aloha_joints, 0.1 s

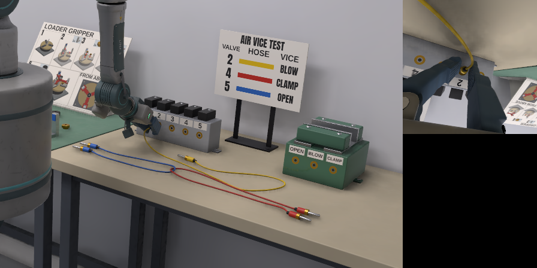R joints -11 75 99 0 -50 0, 703 131 46, 80 16 -57, -19 98 0, 19. Torso joints 415. Camera -696 -1135 607, 76 58 -29, 62 -78 9
[-0.192, 1.306, 1.737, 0.000, -0.866, 0.002, 0.21, 0.415]

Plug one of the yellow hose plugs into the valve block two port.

[-0.192, 1.306, 1.737, 0.000, -0.865, 0.002, 0.02, 0.415]
